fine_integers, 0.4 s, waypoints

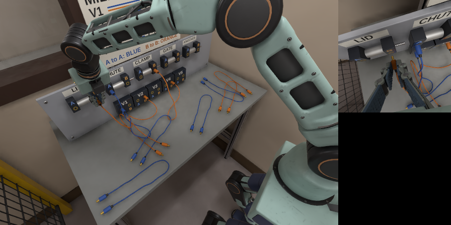R 702 201 995, 39 -7 -92, -18 -98 0, 12. Camera 179 384 1420, 46 -51 -72, -77 -64 -4
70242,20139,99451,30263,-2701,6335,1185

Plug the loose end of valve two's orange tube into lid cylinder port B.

71485,19904,99507,30290,-2845,6213,0
